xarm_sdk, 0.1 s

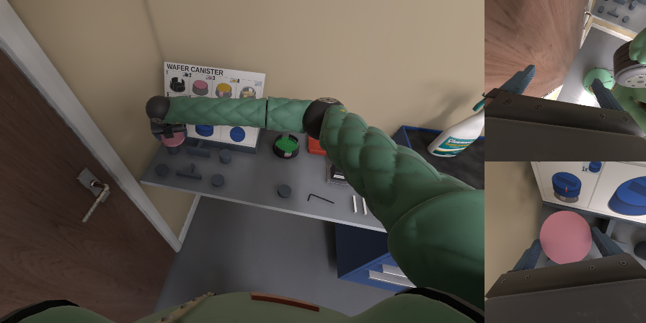R 772 270 963, 36 11 -93, 20 -98 -4, 95. L -9 457 1542, 47 19 -86, 0 -98 -21, 110. Base. Head -2 52. Camera 137 3 1593, 62 -2 -79, -3 -100 0
right.set_servo_cartesian([772.0, 270.3, 962.8, -177.6, -22.2, 10.7])
right.set_gripper_position(736)
left.set_servo_cartesian([-8.6, 456.9, 1541.9, -166.1, -27.0, -6.6])
left.set_gripper_position(850)
base.move(0.0, 0.0, 0.0)
head.move(-1.7, 51.6)

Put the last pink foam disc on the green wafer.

right.set_servo_cartesian([743.2, 224.4, 970.9, -173.3, -25.5, 8.5])
right.set_gripper_position(733)
left.set_servo_cartesian([-9.0, 454.9, 1542.3, -166.0, -27.0, -6.6])
base.move(0.0, 0.1, 0.0)
